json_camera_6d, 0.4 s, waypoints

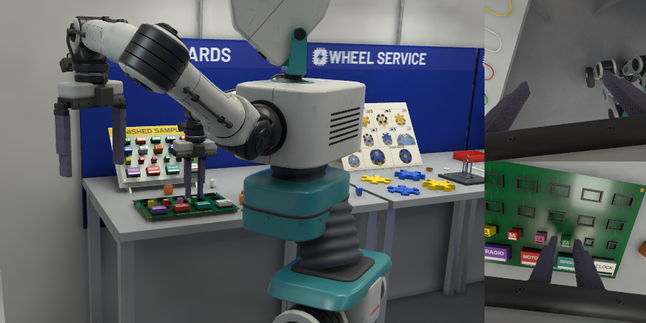R -149 98 1708, -4 97 22, 91 -6 42, 28. L -301 5 1113, -4 97 22, 54 -17 83, 128. Base. Camera 529, 3 -97 -22
{"right": {"position": [-0.149, 0.098, 1.708], "rotation": [-0.421, -0.218, 0.880, 0.906, -0.060, 0.419], "gripper": 0.028}, "left": {"position": [-0.301, 0.005, 1.113], "rotation": [-0.841, -0.149, 0.520, 0.539, -0.166, 0.826], "gripper": 0.128}, "base": [0.000, 0.000, 0.000]}

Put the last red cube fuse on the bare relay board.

{"right": {"position": [-0.028, 0.068, 1.781], "rotation": [-0.645, -0.192, 0.739, 0.763, -0.116, 0.636], "gripper": 0.028}, "left": {"position": [-0.301, 0.005, 1.113], "rotation": [-0.841, -0.149, 0.520, 0.540, -0.167, 0.825], "gripper": 0.128}, "base": [0.000, 0.000, 0.000]}
